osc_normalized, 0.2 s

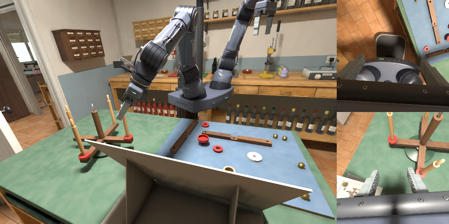R 258 -720 241, -33 -51 -80, -83 55 0, 56. L 378 -8 469, 0 0 -100, 0 -100 0, 110. Base. Camera 766 -880 459, -74 53 -42, 61 79 -7

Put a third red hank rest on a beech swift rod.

[0.130, 0.260, -0.024, 0.100, -0.058, -0.038, -0.01, 0.000, 0.000, 0.000, 0.000, 0.000, 0.000, -1.00, 0.000, 0.000, 0.000]
